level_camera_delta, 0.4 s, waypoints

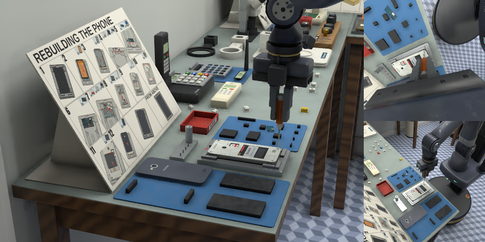R 194 437 1049, 0 100 0, 89 0 -46, 13. Base. Camera 537, -1 39 92, 100 2 0

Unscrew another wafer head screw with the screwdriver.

R501500501500603500487 B500500500
